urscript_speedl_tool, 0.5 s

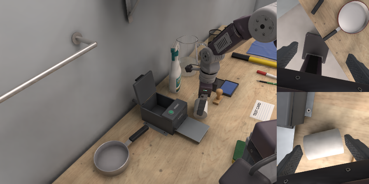R 205 682 697, -9 100 3, 27 0 96, 96. L 131 320 95, 0 100 0, -11 0 99, 110. Camera 740, -7 64 77, 99 11 0

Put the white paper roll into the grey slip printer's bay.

speedl(in_tool([0.001, 0.001, -0.001, 0.00, 0.00, 0.00]), a=5) # right
rq_move(65) # right
speedl(in_tool([0.000, 0.000, 0.000, 0.00, 0.00, 0.00]), a=5) # left
rq_move(0) # left
